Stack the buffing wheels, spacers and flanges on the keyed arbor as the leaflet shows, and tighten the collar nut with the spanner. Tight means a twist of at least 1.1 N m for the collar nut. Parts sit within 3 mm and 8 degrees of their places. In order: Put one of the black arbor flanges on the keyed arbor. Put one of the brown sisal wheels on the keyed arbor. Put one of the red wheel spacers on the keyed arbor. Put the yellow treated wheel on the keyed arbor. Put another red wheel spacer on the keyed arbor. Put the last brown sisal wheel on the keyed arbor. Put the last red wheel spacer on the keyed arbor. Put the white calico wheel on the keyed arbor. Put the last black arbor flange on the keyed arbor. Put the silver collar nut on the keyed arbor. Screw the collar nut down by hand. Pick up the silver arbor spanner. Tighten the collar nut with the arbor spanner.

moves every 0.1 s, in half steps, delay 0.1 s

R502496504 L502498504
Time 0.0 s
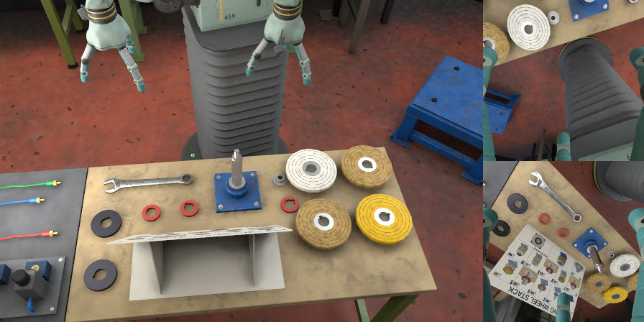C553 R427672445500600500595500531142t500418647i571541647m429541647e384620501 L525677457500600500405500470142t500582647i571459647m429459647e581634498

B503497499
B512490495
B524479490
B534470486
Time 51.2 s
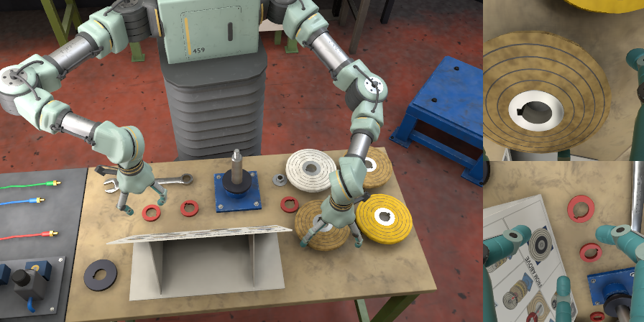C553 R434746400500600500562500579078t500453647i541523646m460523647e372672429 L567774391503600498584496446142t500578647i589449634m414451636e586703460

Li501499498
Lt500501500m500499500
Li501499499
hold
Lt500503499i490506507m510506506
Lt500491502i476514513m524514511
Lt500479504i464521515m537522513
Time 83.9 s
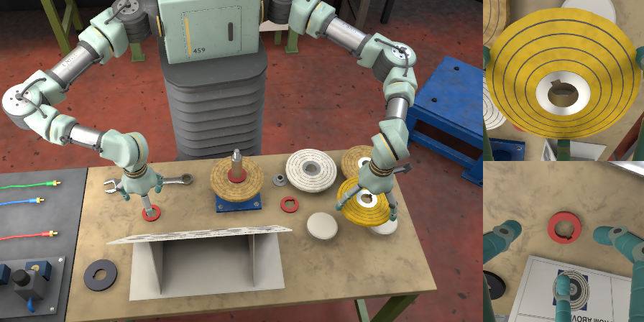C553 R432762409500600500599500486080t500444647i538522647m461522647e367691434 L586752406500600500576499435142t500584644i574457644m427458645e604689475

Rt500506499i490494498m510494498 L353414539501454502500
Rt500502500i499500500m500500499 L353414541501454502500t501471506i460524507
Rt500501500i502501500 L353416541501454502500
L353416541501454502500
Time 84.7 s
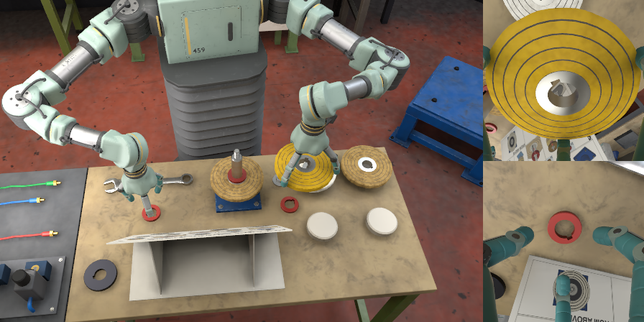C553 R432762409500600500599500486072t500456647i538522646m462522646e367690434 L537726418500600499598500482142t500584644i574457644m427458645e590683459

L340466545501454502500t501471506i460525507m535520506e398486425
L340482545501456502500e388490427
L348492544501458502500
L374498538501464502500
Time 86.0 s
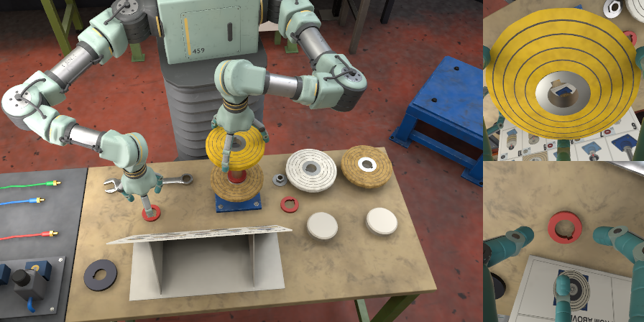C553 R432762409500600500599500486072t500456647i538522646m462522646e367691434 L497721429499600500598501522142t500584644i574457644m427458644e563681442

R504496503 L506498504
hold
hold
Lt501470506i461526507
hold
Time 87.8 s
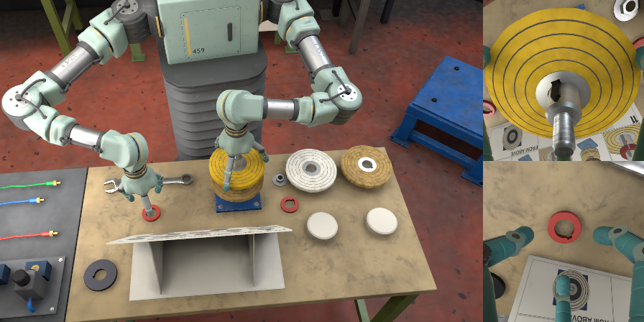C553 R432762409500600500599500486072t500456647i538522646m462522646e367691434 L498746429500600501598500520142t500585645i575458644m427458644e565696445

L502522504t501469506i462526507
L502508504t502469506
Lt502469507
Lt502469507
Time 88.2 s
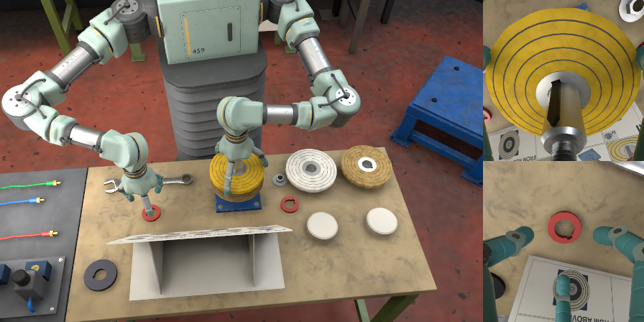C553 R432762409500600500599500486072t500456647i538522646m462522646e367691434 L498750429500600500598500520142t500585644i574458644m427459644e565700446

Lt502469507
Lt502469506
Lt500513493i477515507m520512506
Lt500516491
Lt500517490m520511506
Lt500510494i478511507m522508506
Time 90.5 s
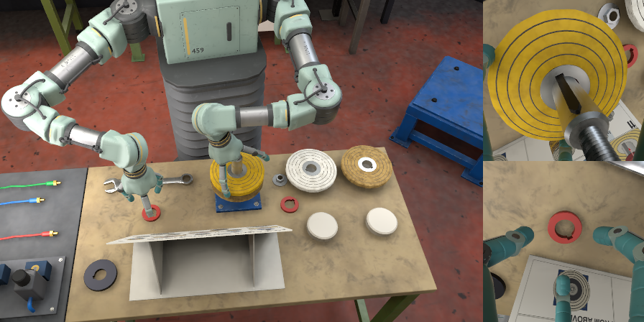C553 R432762409500600500599500486072t500456647i538522646m462522646e368690433 L496750429525597506595475519142t500595640i573461645m426461645e551690439

L506500504i489505504m511504504
Li500501500m500500501
Lt500502499i501499500m499499500
Lt500503497i502499500m498499500
Lt500505496i503499499m498499499
L503498501t500506495i508495494m493495495
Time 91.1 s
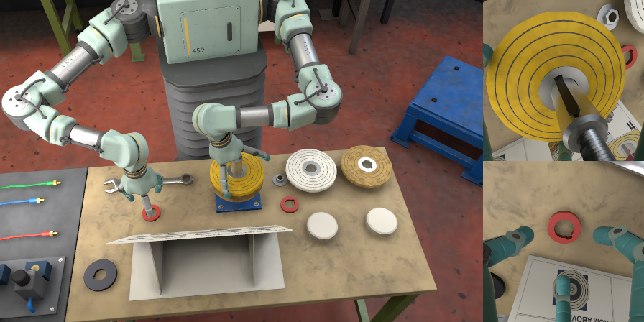C553 R432762409500600500599500486072t500456647i538522646m462522646e368690433 L497751429525597506595474519142t500597639i576459644m423459644e551690439

Lt500502498i508493493m491493492
Lt500497501i505494495m495495495
Lt500494503m499497498
Lt500495503
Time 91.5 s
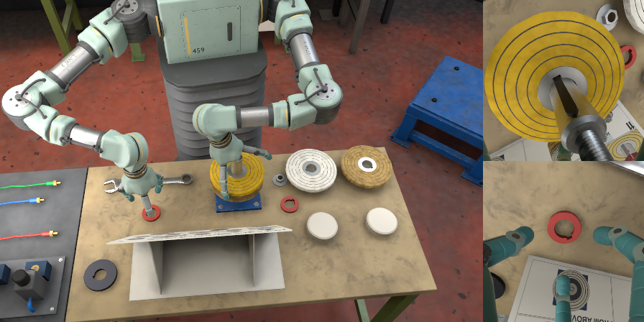C553 R432762409500600500599500486072t500456647i538522646m462522646e368690434 L497751429525597506595474519142t500600635i583453638m416453638e551690439

Li499500500
hold
Lm501500501
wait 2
L502476504t500503498i503498498m498499498
L502448504
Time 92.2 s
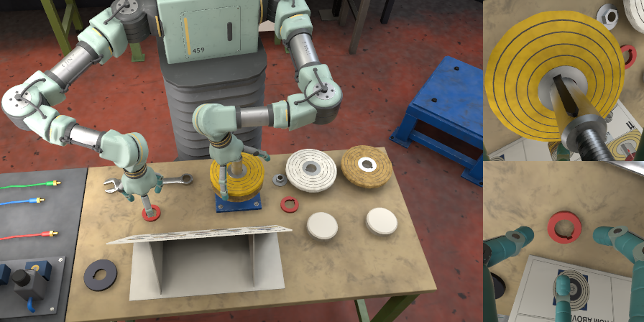C553 R432762409500600500599500486072t500456647i538522646m462522646e368690434 L497751429525597506595474519142t500595638i582453638m418452639e551690439

L501406502
L504374505
L520362506498498501500
L544372512497494504500
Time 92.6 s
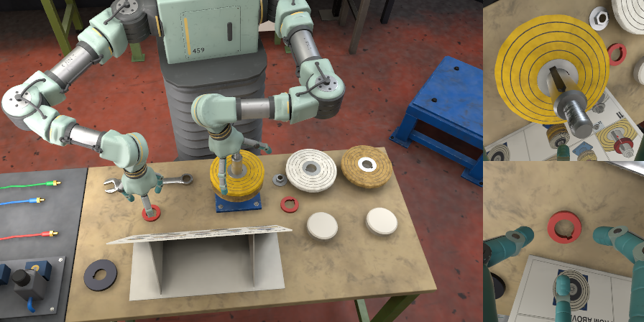C553 R432762409500600500599500486072t500456647i538522646m462522646e368690434 L497740429525597506595474519142t500598636i585451636m416451637e551682438

L585420519495488504500
L619472525495486507500
R504498503 L644516529495482509500
L653538529495482509500
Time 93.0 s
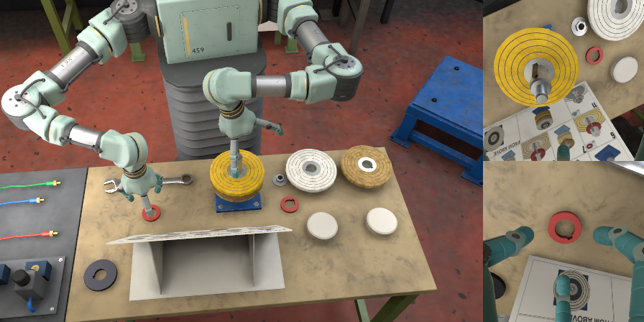C553 R432762409501600500599500486072t500456647i538522646m462522646e368690434 L507725431523597504594477524142t500598636i585451636m415451637e562671442

L656546530495480509500
L654548531494482510500
L655548532494482510500
L655546532495482509500
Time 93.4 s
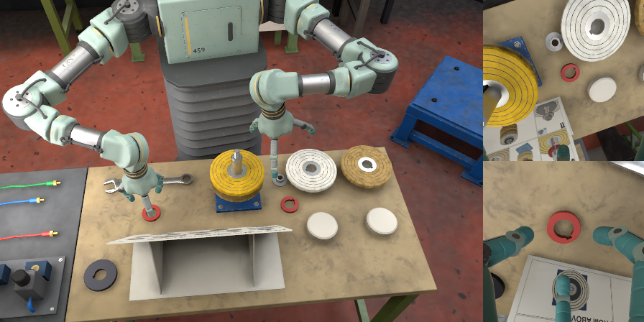C553 R432762409500600500599500486072t500456647i538522646m462522646e368690434 L531732435517598504592483534142t500598636i585451636m415451637e587678456

L655546532495480509500
L654548531495480509500
L654548531495480509500
L654548531495480509500
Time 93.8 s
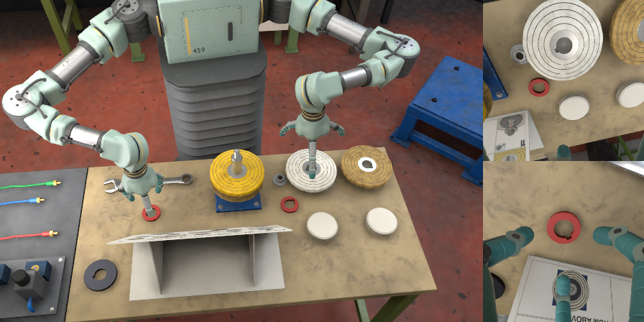C553 R432762409500600500599500486072t500456647i538522646m462522646e367691434 L555739439511599503589489544142t500598636i585451636m415451637e606683477

L654546531495482509500
L654546531495482509500
L652546530495482509500
L646542528497482508500
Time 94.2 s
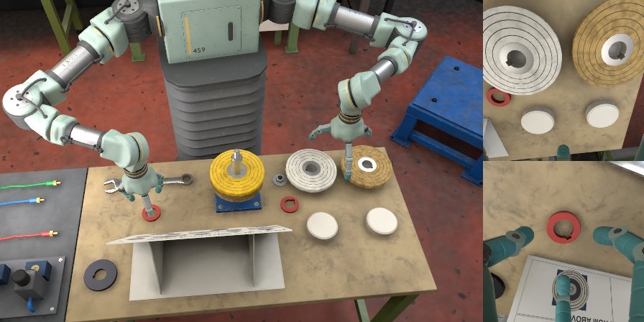C553 R433762409500600500599500486072t500456647i538522646m462522646e367691434 L579747444505600501585495553142t500598636i585451636m415451637e617686500

L620534525497484508500
L588524518498488505500
L550514512
L523506507
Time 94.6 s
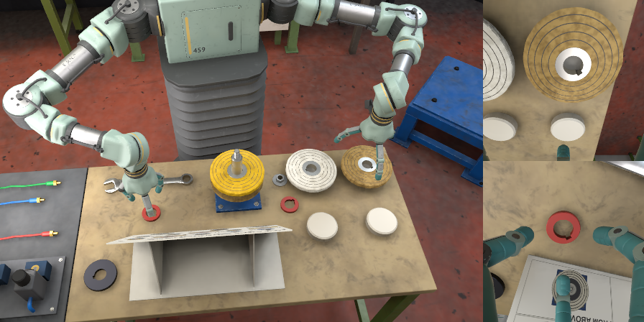C553 R433762409500600500599500486072t500456647i538522646m462522646e368691434 L599753448500600500580500560142t500598636i585451636m415451637e620686514

hold
hold
hold
hold
hold
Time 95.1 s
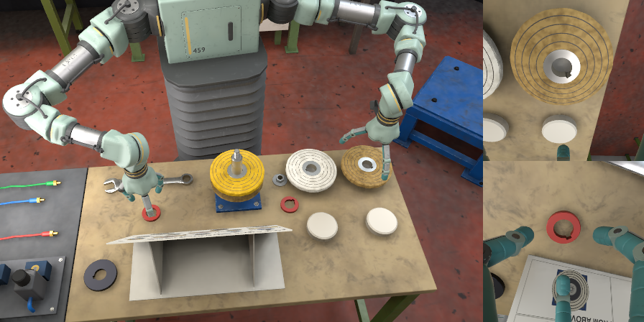C553 R433762409500600500599500486072t500456647i538522646m462522646e368691434 L602755448500600500579500561142t500598636i585451636m415451637e620686516

L496496502
L496496500
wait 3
R501532502
R504564503498498501500
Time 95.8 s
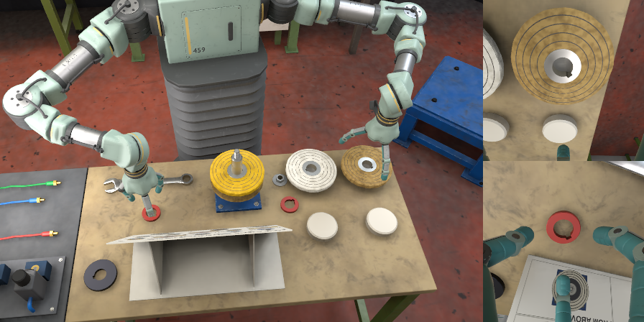C553 R433762409500600500599500486072t500456647i538522646m462522646e368691434 L602754448500600500579500561142t500598636i585451636m415451637e620686516

R502586504
R501584502
R499566503
R498548501
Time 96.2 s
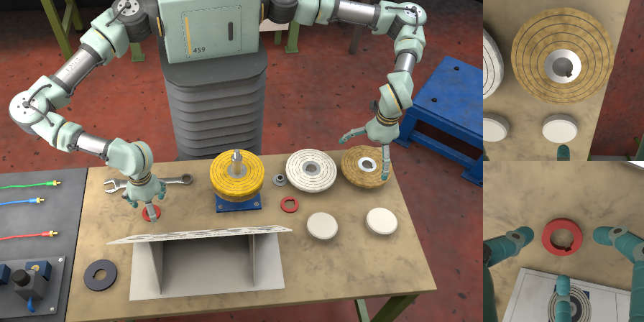C553 R433773409500600500599500487072t500456647i538522646m462522646e369697434 L602755448500600500579500561142t500598636i585451636m415451637e620686516

R499528503
hold
hold
hold
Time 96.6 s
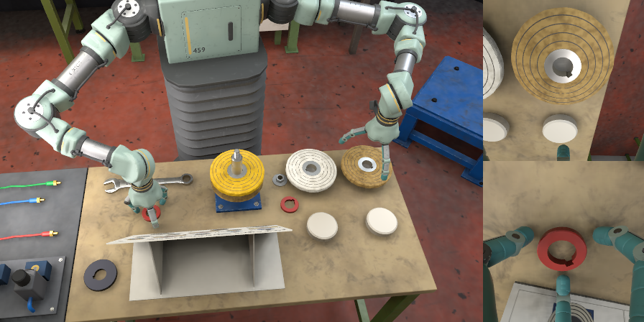C553 R433779409500600500599500487072t500456647i538522646m462522646e370700434 L602754448500600500579500561142t500598636i585451636m415451637e620686516

Rt500504500i497498501m503498501
Rt500512500i490494501m510494501
Rt500512500
Rt500512500i489494500m511494500
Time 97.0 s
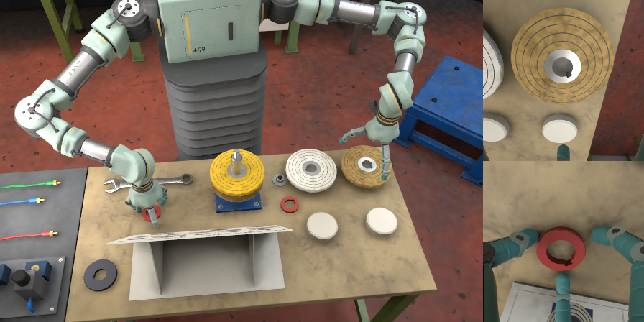C553 R433779409500600500599500487062t500463647i535520647m466519647e370700434 L602755448500600500579500561142t500598636i585451636m415451637e620686516

Rt500506500i494497500m505497500
Rt500503499i495498499m505498499
Rt500509496i487493495m513493495
Rt500515494i479489492m520488492
Rt500517493i477487490m522487490
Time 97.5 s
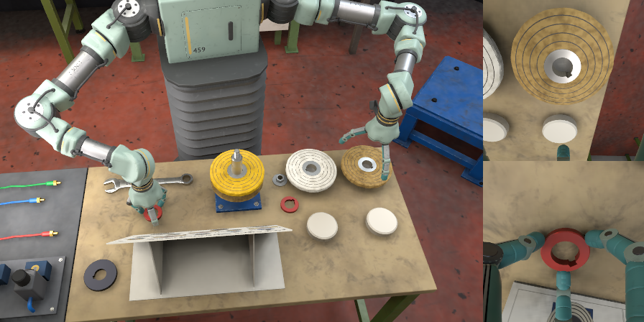C553 R433779409500600499599500487051t500469646i530517647m471517647e370700434 L602755448500600500579500561142t500598636i585451636m415451637e620686516

Rt500516494i478488491
hold
Rm521487491
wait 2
R497478504
R503452505500496500500
R522420509500472500500
R547398515500444500500e527438465
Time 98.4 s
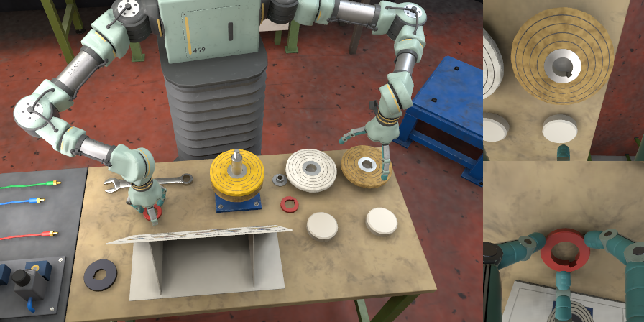C553 R433777409500600499599500487050t500469646i530517646m471517646e370699434 L602755448500600500579500561142t500598636i585451636m415451637e620686516

R571392524500420500500e546428452
R587394529500406500500e565428445
R594400530501398502500
R597404531501396502500
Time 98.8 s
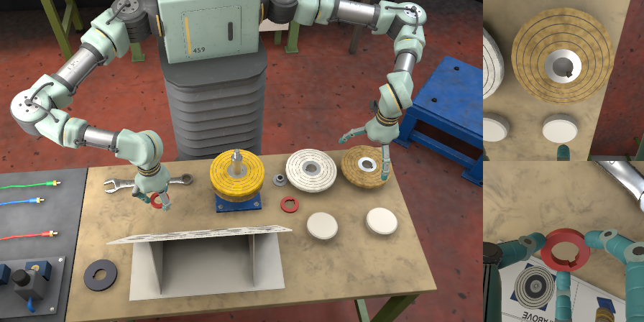C553 R442762412500600499598500522050t500469646i530517646m471517646e375689428 L602754448500600500579500561142t500598636i585451636m415451637e620686516

R597406531501396502500
R596406534500396500500
R596404534502396499500
R598404533502396499500
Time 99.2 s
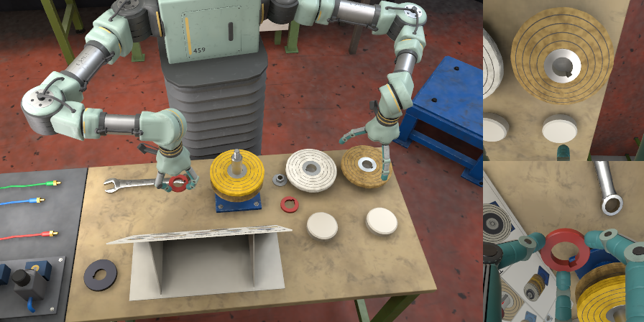C553 R460745417500600499566501576050t500469646i530517646m471517646e392675419 L602755448500600500579500561142t500598636i585451636m415451637e620686516

R597404531502396499500
R598406533500396500500
R600408532499394498500
R602414533499396498500
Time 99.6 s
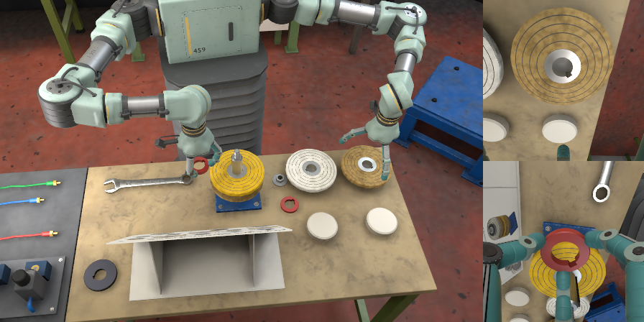C553 R473732421500600500522500598050t500469646i530517646m471517646e404666416 L602755448500600500579500561142t500598636i585451636m415451637e620686516

R606434536499396498500
R605458534500402500500
R587486529500418500500
R563506521500440500500
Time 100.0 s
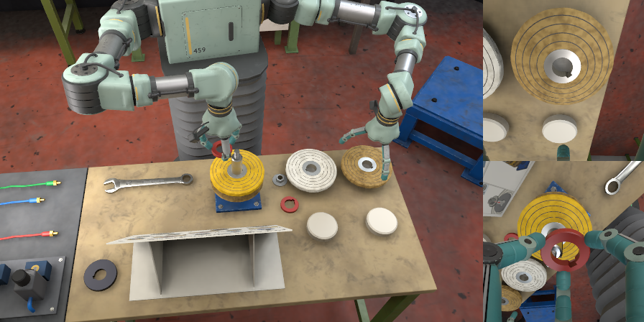C553 R490721426500600499466501594050t500469646i530517646m471517646e421656416 L602755448500600500579500561142t500598636i585451636m415451637e620686516

R533512513502464499500
hold
R502502504
R499498503499498498500
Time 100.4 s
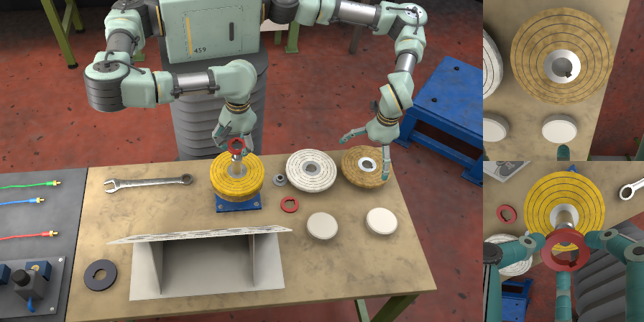C553 R499722429500600500443500582050t500469646i530517646m471517646e430655416 L602755448500600500579500561142t500598636i585451636m415451637e620686516

hold
hold
R496522502499502498500
R494546501
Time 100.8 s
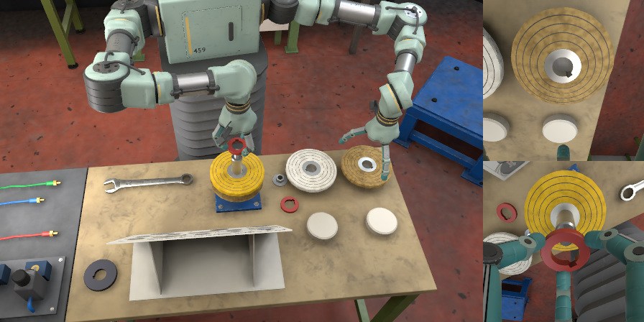C553 R499723429501600500442501581050t500469646i530517646m471517646e430656416 L602755448500600500579500561142t500598636i585451636m415451637e620686516

R493564499
R496562500
R496558500
R497558504498500501500
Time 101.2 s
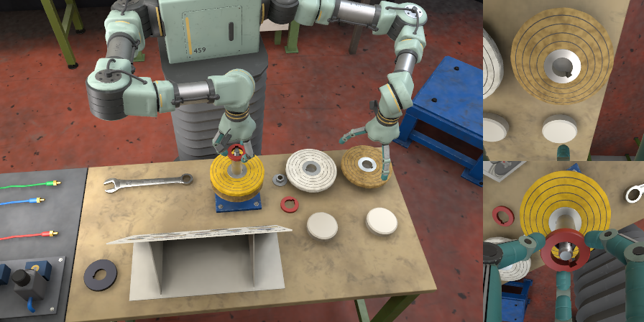C553 R498731429501600500443501582050t500469646i530517646m471517646e430661415 L602755448500600500579500561142t500598636i585451636m415451637e620686516

R498572501
R499584503
R498576501
R498556501
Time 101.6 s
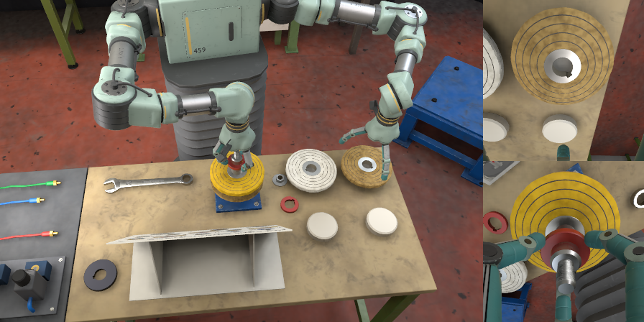C553 R498741429501600499443501582050t500469646i530517646m471517646e431668414 L602755448500600500579500561142t500598636i585451636m415451637e620686516

hold
hold
R497502504
hold
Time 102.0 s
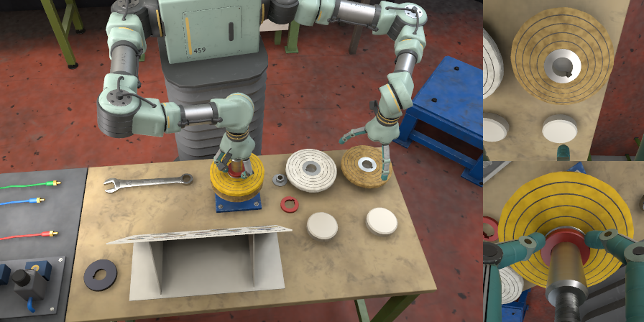C553 R498749429501600499443501582050t500469646i530517646m471517646e431673413 L602755448500600500579500561142t500598636i585451636m415451637e620686516

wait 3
Rt500512496i484491494m516490494
Rt500504499i494497499m506497499
Rt500499500i501500500m499500500
Rt500498500i502501500m498501500
R498498501t500497500i502502500m497502500
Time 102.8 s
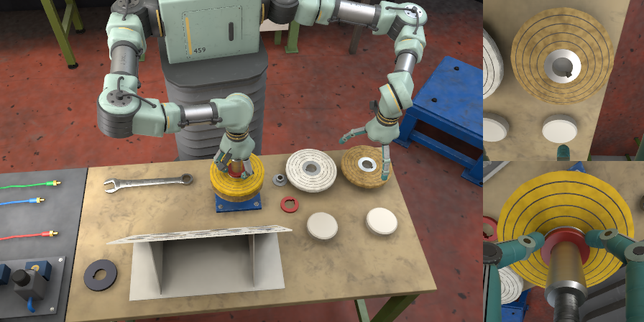C553 R498749429501600499443501582052t500468646i531517647m470517647e431673413 L602755448500600500579500561142t500598636i585451636m415451637e620686516

Rt500497500i503502500m496502500
Rt500492500i506504500m493504500
Rm493504500
Rm494504500
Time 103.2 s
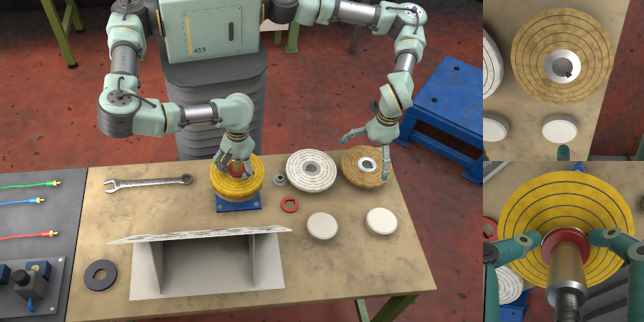C553 R498749429501600499443501582064t500461647i536520647m465520647e431673413 L602755448500600500579500561142t500598636i585451636m415451637e620686516

Ri501501500m496503500
hold
Rm499501500
hold
Rm502499500
Rm502498500
hold
Rm502498500
Ri499499500
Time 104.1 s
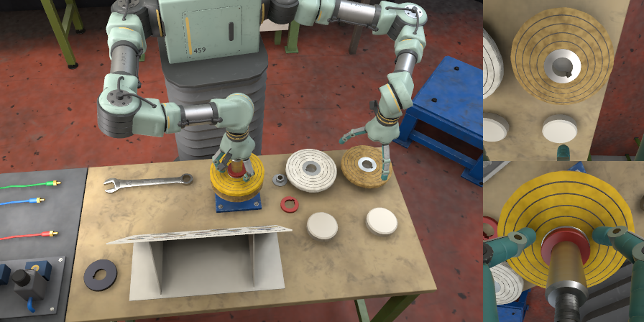C553 R498749429501600499443501582069t500458646i538521646m463521646e431673413 L602755448500600500579500561142t500598636i585451636m415451637e620686516

hold
R496498500m501500500
R494498501i499500500
hold
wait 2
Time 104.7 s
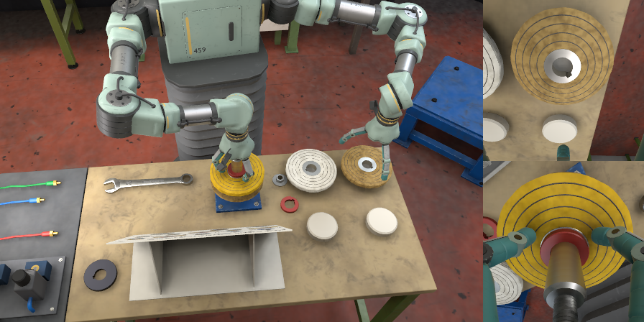C553 R498749428501600499443501582068t500458646i536521647m463521646e431673413 L602755448500600500579500561142t500598636i585451636m415451637e620686516

hold
R499476503t500491500i507504500m492505500
R499448503t500483500i515508500m482510500
R498404501t500483500i515509500m483510500
R493372499t500489500m490506500
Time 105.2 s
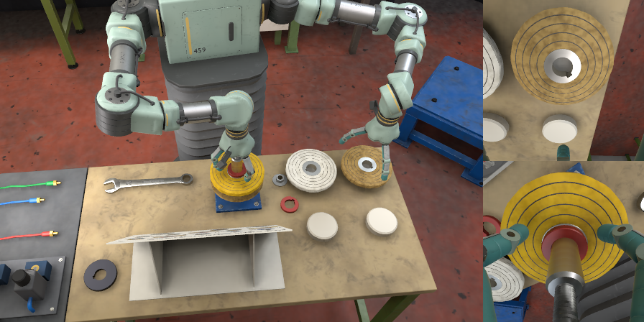C553 R498745429501600499443501582091t500447647i545526647m453527647e431671413 L602755448500600500579500561142t500598636i585451636m415451637e620686516

R473360491
R448372480i502501500
R410408461
R381448446 L496496502
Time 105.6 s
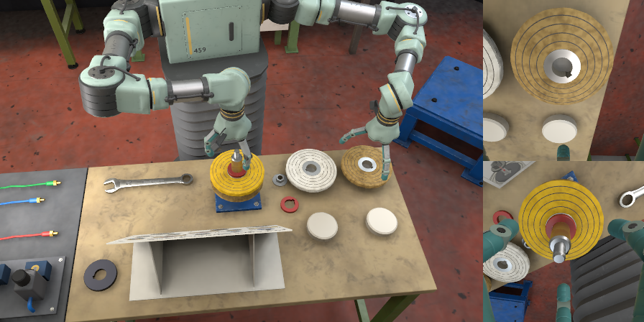C553 R494725426501600499443502582106t500439647i552530647m447531647e426658415 L602755448500600500579500561142t500598636i585451636m415451637e620686516

R360478434
R351492429
R351496429
R351498429
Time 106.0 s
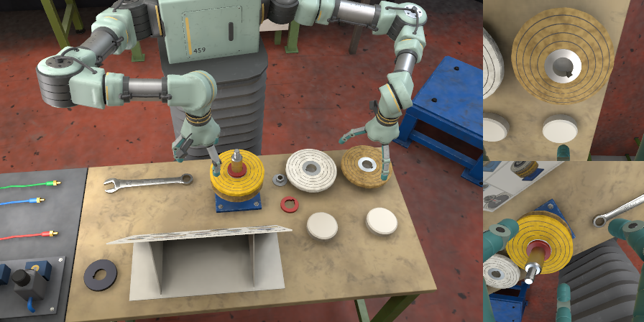C553 R473721416501600499443501582106t500439647i553530647m447531647e405654418 L601754448500600500579500561142t500598636i585451636m415451637e620686516

R352498431
R351498429
R351498429
R350500427500500500500
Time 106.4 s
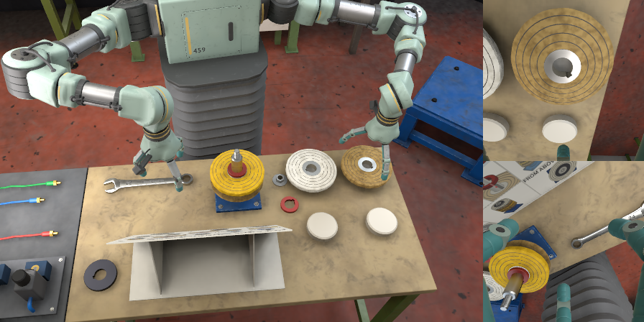C553 R448721403501600499443501582106t500439647i553530647m447531647e381655427 L602754448500600500579500561142t500598636i585451636m415451637e620686516

R352506427
R355514423
R366532418501500502500m500499500
R377552415
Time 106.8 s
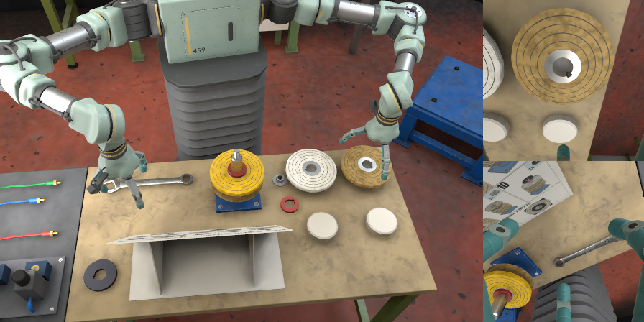C553 R425723391501600500443501582106t500439647i553530647m447531647e369658434 L602754448500600500579500561142t500598636i585451636m415451637e620686516

R396578412
R415596410
R434614412e532558465
R450624413m501500500
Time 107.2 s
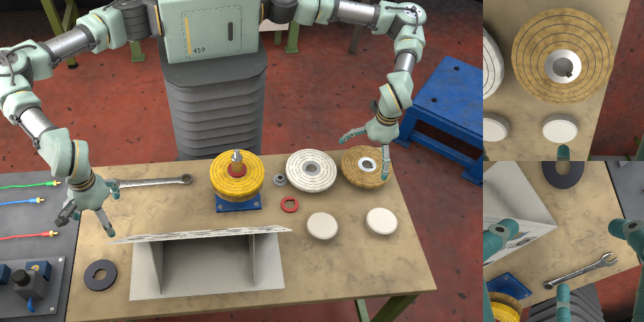C553 R412734378501600501443500582106t500439647i553530647m447530647e368663434 L602754448500600500579500561142t500598636i585451636m415451637e620686516

R460630417
R469626422
R476606436
R485578454
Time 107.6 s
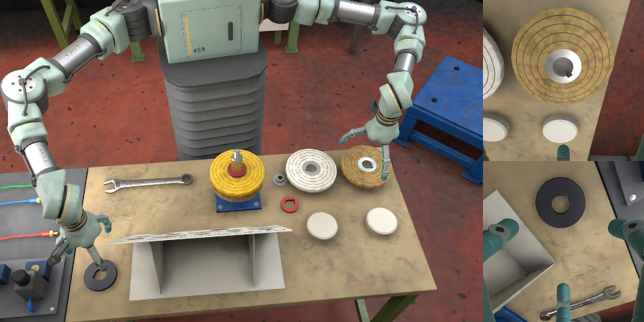C553 R405754365500600501443499582106t500439647i553530647m447530647e375673427 L601754448500600500579500561142t500598636i585451636m415451637e620686516

R492544475
hold
hold
hold
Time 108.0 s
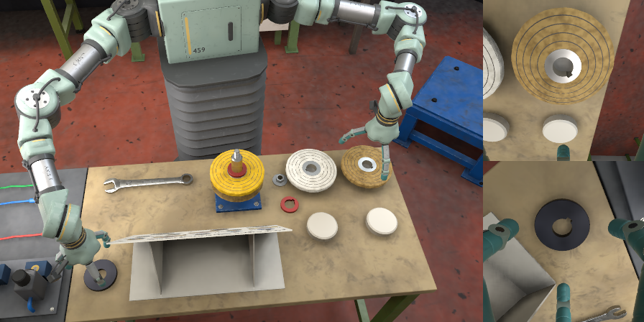C553 R403762360500600500443500582106t500439647i553530647m447530647e381680424 L601754448500600500579500561142t500598636i585451636m415451637e620686516

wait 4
R501498502
hold
hold
hold
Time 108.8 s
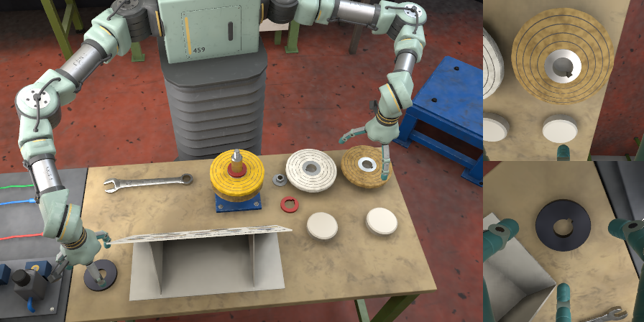C553 R404762360500600500443500582106t500439647i553530647m447530647e381681424 L602754448500600500579500561142t500598636i585451636m415451637e620686516

L497532504
L497564504500502500500
L495588504
L496586502
L498568501498500501500
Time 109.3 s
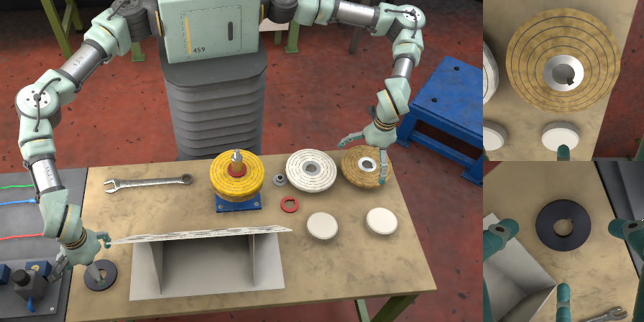C553 R404762360500600500443500582106t500439647i553530647m447530647e381681424 L601762448500600500580500561142t500598636i585451636m415451637e620689515

L499548503
L499528503
hold
hold
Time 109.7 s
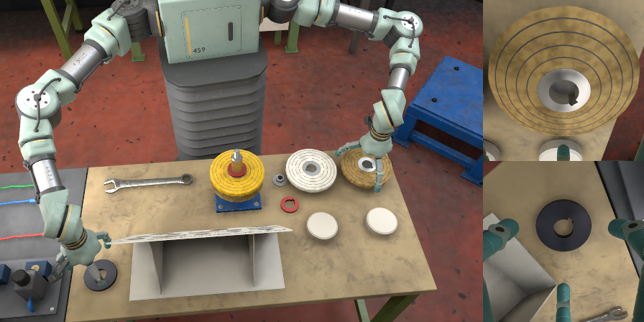C553 R404762360500600500443500582106t500439647i553530647m447530647e381681424 L601772448500600500580500561142t500598636i585451636m415451637e619693514

hold
hold
Lt500491506i492504506m508505506
Lt500488508i489506508m511506508
Lt500488508i489506508m511506508
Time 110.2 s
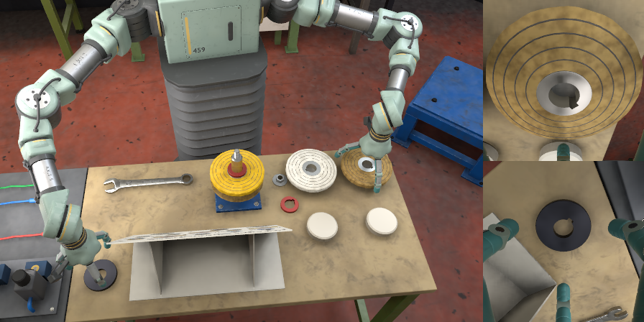C553 R404762360500600500443500582106t500439647i553530647m447530647e381681424 L601772448500600500580500561142t500593639i582453639m419453639e619693514

Lt500491506i490506506m510506506
Lt500503498i501500500m499500500
Lt500493502i488508505m512507505
Lt500481505i472516508m527516508
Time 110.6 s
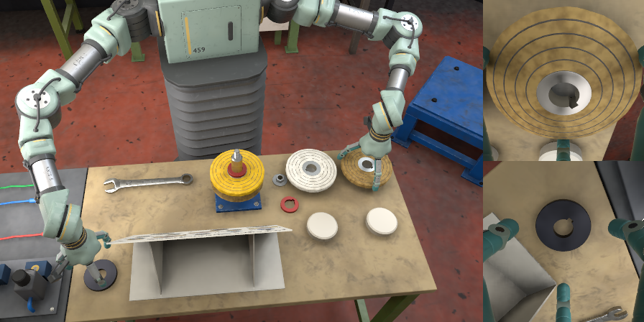C553 R404762360500600500443500582106t500439647i553530647m447530647e381681424 L601772448500600500580500561142t500589643i576456644m425457644e619693514

Lt500471507i460523507m540523507
Lt500472507
hold
Li463522507
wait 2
Lt500473506i465521507m535520506
L499494503t500476506i469519507m531518507
L498474501t500478506i471518507m529517507
L494450501500506500500t500479506i473517507m527516507
